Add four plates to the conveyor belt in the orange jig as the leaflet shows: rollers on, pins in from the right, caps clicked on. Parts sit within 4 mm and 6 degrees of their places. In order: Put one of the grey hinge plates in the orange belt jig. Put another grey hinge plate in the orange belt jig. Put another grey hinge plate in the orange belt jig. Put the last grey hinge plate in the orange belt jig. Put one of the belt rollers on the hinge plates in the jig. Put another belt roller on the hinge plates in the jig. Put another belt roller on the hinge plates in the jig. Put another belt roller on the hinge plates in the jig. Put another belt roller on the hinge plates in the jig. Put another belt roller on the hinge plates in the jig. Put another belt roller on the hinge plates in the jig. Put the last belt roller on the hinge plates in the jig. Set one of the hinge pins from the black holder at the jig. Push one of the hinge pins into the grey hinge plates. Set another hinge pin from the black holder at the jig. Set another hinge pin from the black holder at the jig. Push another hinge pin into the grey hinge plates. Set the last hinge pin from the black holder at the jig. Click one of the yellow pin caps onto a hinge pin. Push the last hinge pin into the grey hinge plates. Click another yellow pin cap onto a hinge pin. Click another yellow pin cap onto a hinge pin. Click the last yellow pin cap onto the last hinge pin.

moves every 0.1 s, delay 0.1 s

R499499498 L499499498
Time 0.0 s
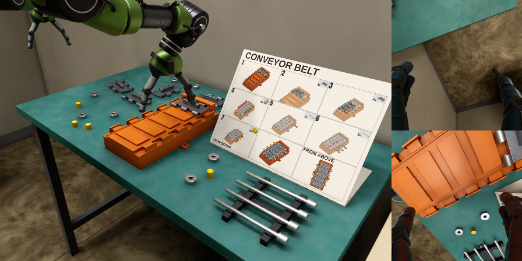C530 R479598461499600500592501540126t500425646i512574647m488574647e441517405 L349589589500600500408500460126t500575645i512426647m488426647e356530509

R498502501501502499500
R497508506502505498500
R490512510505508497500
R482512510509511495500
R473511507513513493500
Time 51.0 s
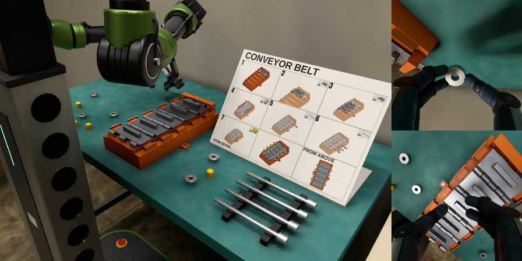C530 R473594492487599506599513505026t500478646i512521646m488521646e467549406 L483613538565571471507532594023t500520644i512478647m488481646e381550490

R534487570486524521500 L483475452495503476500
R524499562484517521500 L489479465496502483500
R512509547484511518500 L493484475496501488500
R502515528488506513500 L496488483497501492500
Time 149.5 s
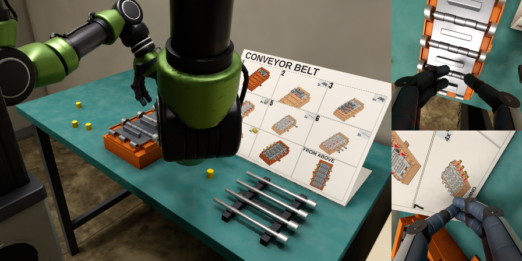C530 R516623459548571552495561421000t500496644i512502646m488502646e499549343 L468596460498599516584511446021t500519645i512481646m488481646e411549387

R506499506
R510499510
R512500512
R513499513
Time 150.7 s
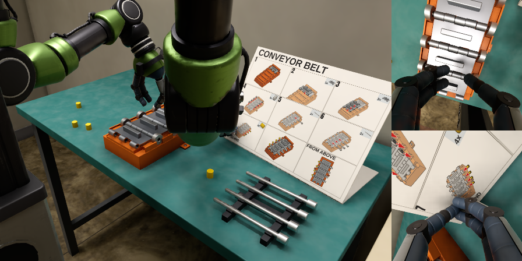C530 R527623470548571552495561421000t500497644i512502645m488502646e500546355 L468596460498599516584511446021t500519645i512481646m488481646e411549387

R507500506
R505500503
R503499501
hold
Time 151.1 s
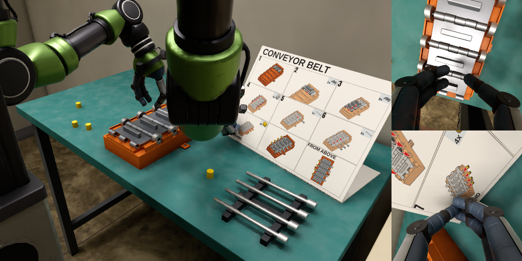C530 R529623473548571552495561421000t500497644i512502645m488502646e501545358 L468596460498599516584511446021t500519645i512481646m488481646e411549387

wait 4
R501499499
hold
hold
R495496494 L495499502500498500500
R490493487500501500500 L489499506500495500500
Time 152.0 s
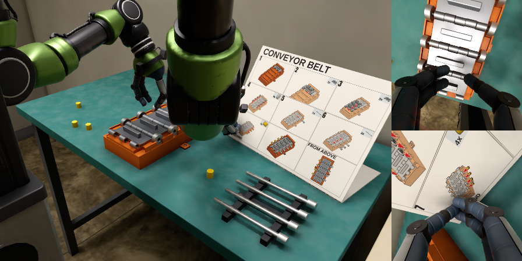C530 R529623473548571552495561421000t500497644i512502645m488502646e501545358 L468596460498599516584511446021t500519645i512481646m488481646e411549387

R489489475499503503500 L484499510500492500500
R493487463497507507500 L481499512500491500500
R506487448495511511500 L482500511500492500500
R519487436493514515500i500493497 L485500509500493500500
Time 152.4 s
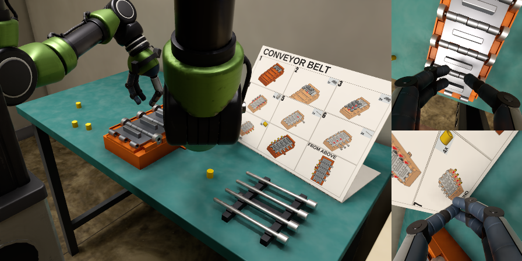C530 R527620465547574548488560420000t500497644i512502645m488502646e500548349 L463596464497599515588510453021t500520645i512481646m488481646e411549387

R530488426492515517500t500506497i500496498m500495497 L489499506
R535488422491515518500t500498500i500503500m500502499 L493499504501496501500
R537489422491515518500t500491502i500509502m500510501 L495499503
R539489424490515518500t500493502i500507502m500507501 L496499502
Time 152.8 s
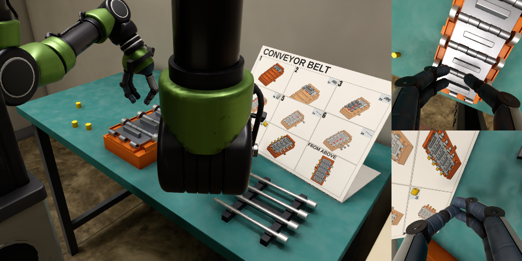C530 R536616441539586534465548420000t500495644i512504645m488504646e501550328 L459596466496599515590510458021t500520645i512481646m488481646e412549386

R539490426490515519500t500490501i500509501m500510501 L497499501500499500500
R537490428490515519500t500495500i500505500m500504500
R532491437491513517500t500493500i500507500m500507500
R525493449493510515500t500496500i500504500m500504500
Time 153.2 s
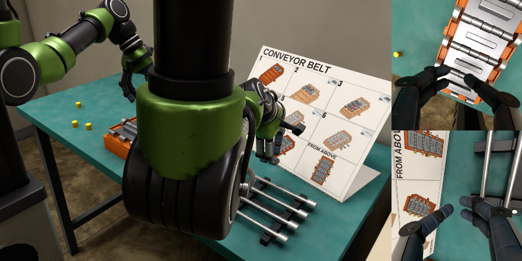C530 R549613417524595519443530423010t500486645i512513646m488513646e497549314 L458596467495599515591511459021t500520645i512481646m488481646e413549386

R517498465495507512500t500495500i500506500m500506500
R510503477496504509500
R505506488i500503500
R502507494
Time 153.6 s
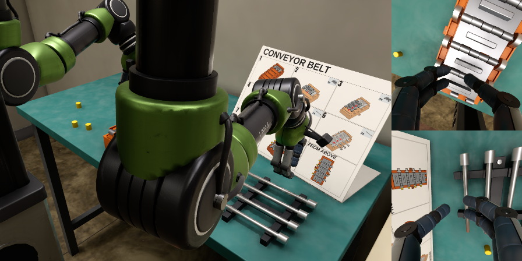C530 R554613405512599512434517427021t500481645i512518646m488518646e492549312 L458596467495599515591511460021t500520645i512481646m488481646e413549386

R501506497
R500505498500501500500
hold
hold
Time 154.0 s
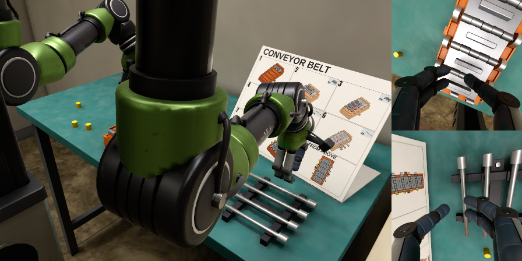C530 R554615404511599511433516427022t500480645i512519647m488519646e492549312 L458596467495599515591511460021t500520645i512481646m488481646e413549386

hold
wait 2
R498507498
R497515497
R496523496500499500500
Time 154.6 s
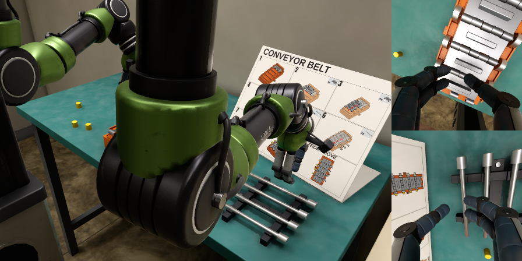C530 R554616404511599511433516427022t500480645i512519647m488519646e492549312 L458596467495599515591511460021t500520645i512481646m488481646e413549386

R496526496
R497525497
R498520498
R498514499
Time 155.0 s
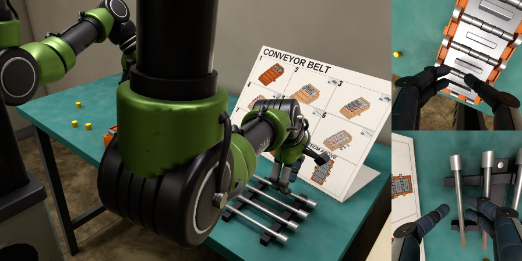C530 R553624403511599511434516427022t500480645i512519647m488519646e492549313 L458596467495599515591511460021t500520645i512481646m488481646e413549386

R499510500t500503500i500496500m500496500
R500506500t500504500i500495500m500495500
R500504499t500504500i500495500
Rt500504500i500495500m500495500
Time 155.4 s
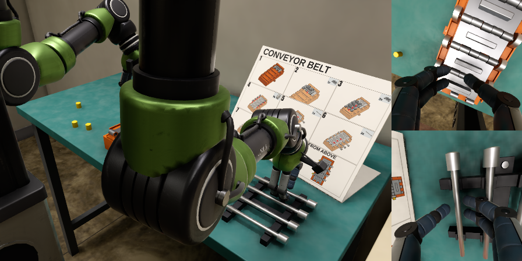C530 R553628403511599511434516427017t500482645i512517647m488517647e493549314 L458596467495599515591511460021t500520645i512481646m488481646e413549386

Rt500504500i500495500m500495500
Rt500504500i500495500m500495500
Rt500504500i500495500m500495500
Rt500501500i500499500m500499500
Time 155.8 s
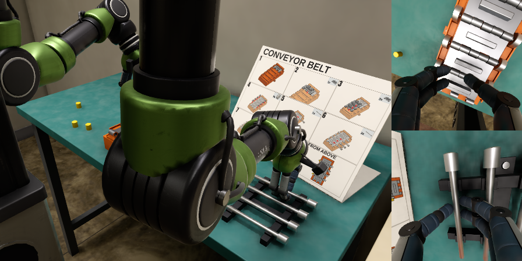C530 R553628403511599511434516427008t500487645i512512647m488512647e493549314 L458596467495599515591511460021t500520645i512481646m488481646e413549386

Rt500508496i500493497m500494497
Rt500516492i500487494m500487494
Rt500521489i500483492m500483492
R500494500t500519490i500483492 L496500501500499500500
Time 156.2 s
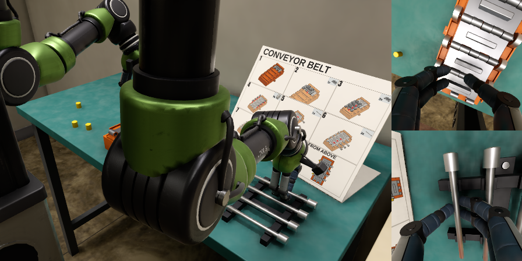C530 R553628403511599511434516427005t500488645i512510647m488511647e493549314 L458596467495599515591511460021t500520645i512481646m488481646e413549386

R499486500m500483492 L491500503500496500500
R497477506501500500500i500482492 L485499506500494500500
R492471516502501498500 L480499508500492500500
R486471534504501496500 L479499509500492500500
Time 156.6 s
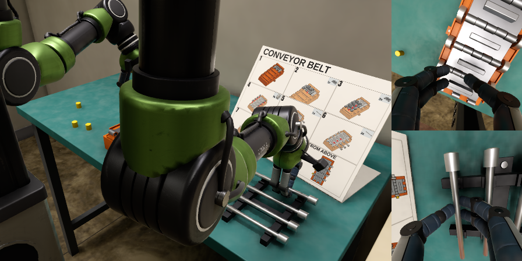C530 R553625404511599512434516427004t500490644i512510647m488511646e492549313 L456596468495599515592510463021t500520645i512481646m488481646e413549386

R479476554506500495500 L481499508500492500500
R474483569507500494500 L486499507500494500500
R470489578508499494500 L489499505501495500500
R468494581508500493500 L492500504
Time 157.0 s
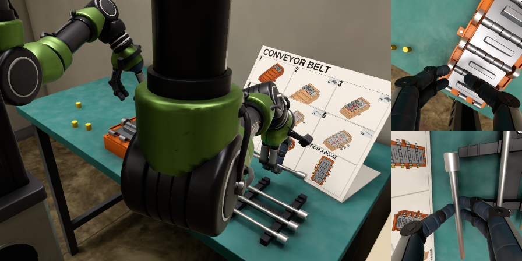C530 R548617418516597517434523428004t500490644i512510647m488511646e497550317 L450596471494599514595510471021t500520645i512481646m488481646e414549386

R467497581509500493500 L494500502
R467499572509500493500 L496499500500499500500
R470500559508499495500
R475502543506499496500
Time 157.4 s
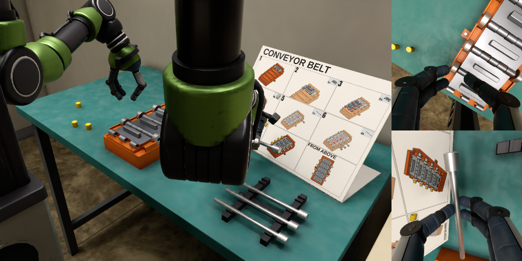C530 R538616445524594525437535431004t500490644i512510647m488511646e502550335 L448596472493599515596510473021t500520645i512481646m488481646e415549385

R481503529
R486504518502500498500
R490503510
R493502505501500500500t500517492i500482491m500482491
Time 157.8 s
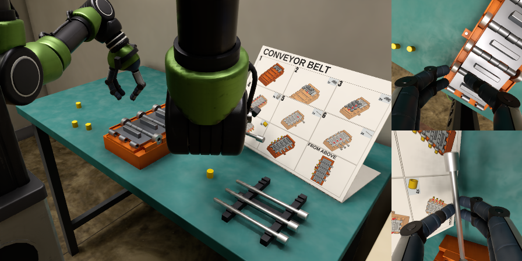C530 R531617457528591530439540432004t500490644i512510647m488511646e502549345 L448596472493599514596510474021t500520645i512481646m488481646e415549385

R495501503
hold
hold
hold
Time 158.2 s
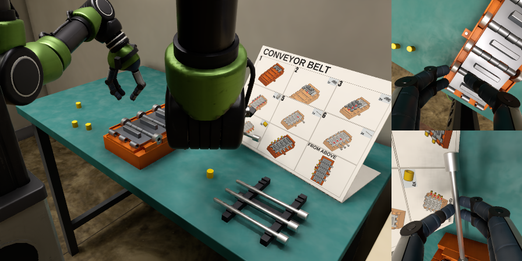C530 R529618459528591530439541432004t500490644i512510647m488510646e501548347 L448596472493599514596510474021t500520645i512481646m488481646e415549385

hold
R499499500
R497499501500501499500
R496499503
R495499504
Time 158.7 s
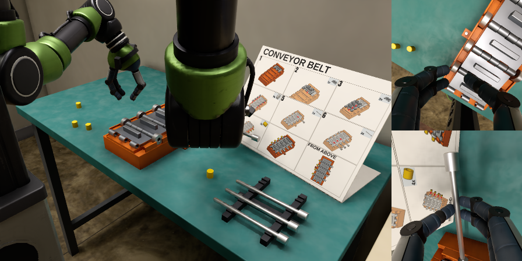C530 R529618459528591530439541433004t500490644i512510647m488510646e501548348 L448596472493599514596510474021t500520645i512481646m488481646e415549385

R495499504
R495499504500501500500
R494498504
R494498504
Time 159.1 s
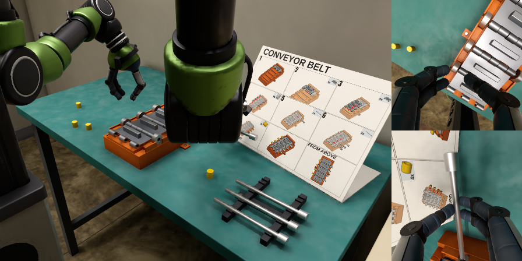C530 R527618461529591530438541433004t500490644i512510647m488510646e501548350 L448596472493599514596510474021t500520645i512481646m488481646e415549385

R494499503
R495499503
R495499503
R495499503
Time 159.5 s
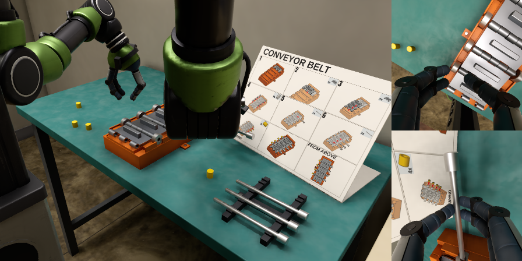C530 R526618463529591529438541433004t500490644i512510647m488510646e501547352 L448596472493599514596510474021t500520645i512481646m488481646e415549385

R495499503
R494499503
R494499503
R495499503
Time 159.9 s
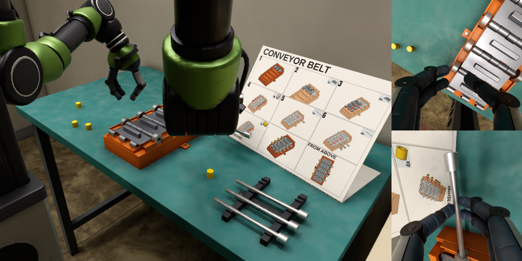C530 R524618464529591530438541433004t500490644i512510647m488510646e500547353 L448596472493599514596510474021t500520645i512481646m488481646e415549385

R495498504t500516493i500481491m500482491
R495498504
R495498503
hold
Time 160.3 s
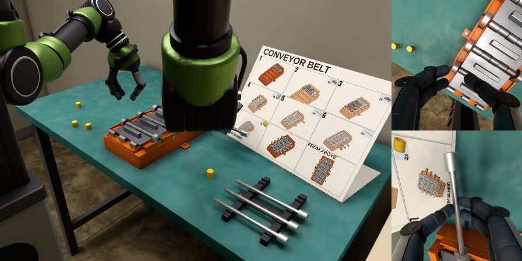C530 R522618466529591529438541433004t500489644i512510646m488510646e500546355 L448596472493599514596510474021t500520645i512481646m488481646e415549385

hold
hold
hold
hold
R495499503
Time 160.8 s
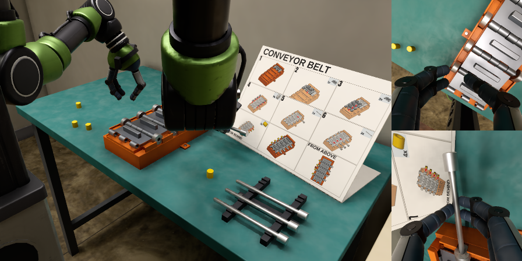C530 R522618466529591529438541433004t500489644i512510646m488510646e499546356 L448596472493599514596510474021t500520645i512481646m488481646e415549385

R490499508
R483498514
R479499517
R477498520
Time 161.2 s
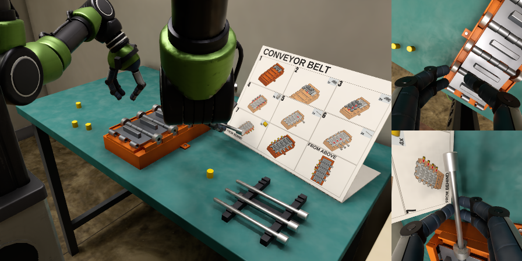C530 R518618469529591530438541433004t500489644i512510646m488510646e499545359 L448596472493599514596510474021t500520645i512481646m488481646e415549385

R476499520
R479499517
R484499513t500513495i500486493m500486494
R491499507t500504498i500495498m500495498
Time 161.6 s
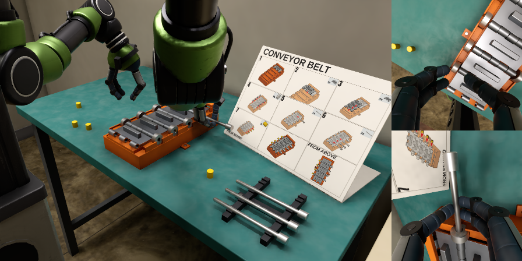C530 R511618476529591529438541433004t500489644i512510646m488510646e496541367 L448596472493599514596510474021t500520645i512481646m488481646e415549385

Rt500499500i500501500m500501500
Rt500498500i500502500m500502500
R501498497t500497500i500503500m500503500
R508498491t500496500i500504500m500504500
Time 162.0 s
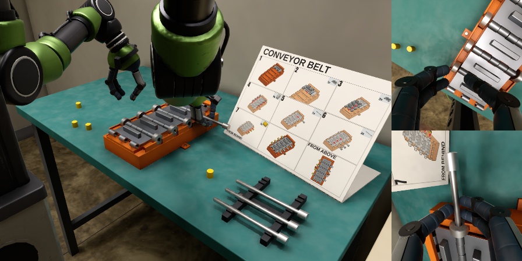C530 R509618477529591529438541433009t500487645i512512647m488512647e494540370 L448596472493599514596510474021t500520645i512481646m488481646e415549385

R517498483t500491500i500511499m500510499
R528500473i500509500m500508500
R536500466t500494501
R538501463i500502500
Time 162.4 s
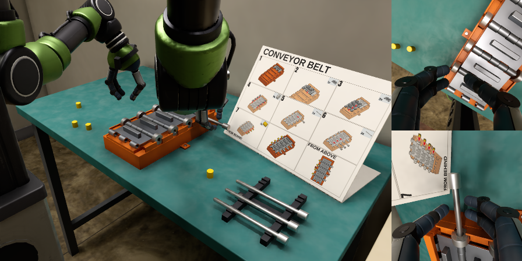C530 R515618472529591529438541433025t500479645i512521646m488520646e497543365 L448596472494599514596510473021t500520645i512481646m488481646e415549385

R536500466
R528499474t500504499i500496499m500497499
R521498483t500501500i500499500m500499500
R515496494500499500500t500506498i500496499m500496499
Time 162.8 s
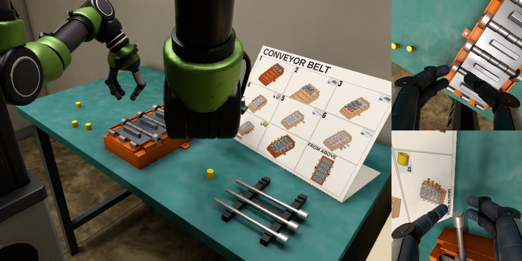C530 R526618462528591530438541433025t500479645i512520646m488520646e500547352 L448596472493599514596510474021t500520645i512481646m488481646e415549385

R512494503t500499500i500501500m500501500
R509493509501498500500t500499500i500500501m500500501
R504493511t500498501i500501501m500501501
R496495513
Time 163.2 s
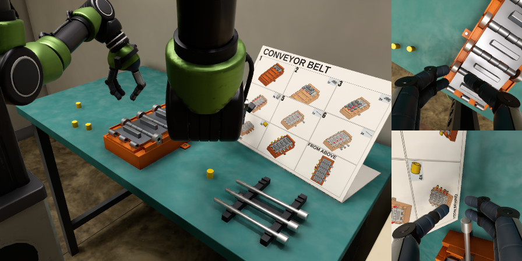C530 R530617463528591530439541432024t500479645i512520647m488520646e502547351 L448596472493599514596510474021t500520645i512481646m488481646e415549385

R487497515
R481499518
R477499520
R478499519
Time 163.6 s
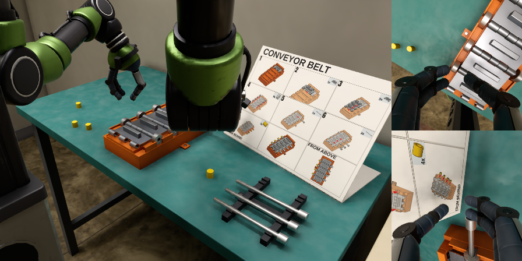C530 R526616468528591531439541432024t500479645i512520647m488520647e501546356 L448596472493599514596510474021t500520645i512481646m488481646e415549385

R481499516
R487499511
hold
hold
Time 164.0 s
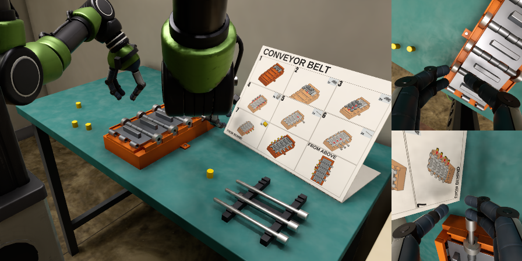C530 R521616474528591531439542432024t500479645i512520647m488520647e499544362 L448596472493599514596510473021t500520645i512481646m488481646e415549385

R499499499
Rm500500499
hold
R499499499
R497499501
R496499502
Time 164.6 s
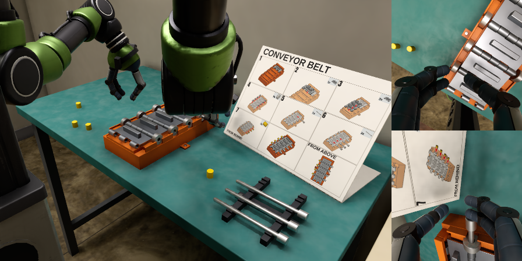C530 R520616474528591531439541432024t500479645i512520647m488520646e499543363 L448596472493599514596510474021t500520645i512481646m488481646e415549385

R495499503
R495498503m500500501
R495498503
R495499502
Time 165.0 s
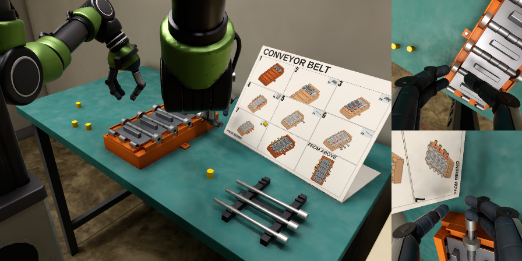C530 R519616475528591531439542432024t500479645i512520647m488520646e498543364 L448596472493599514596510474021t500520645i512481646m488481646e415549385

R495499502
R494499503
R494499503
R494499503
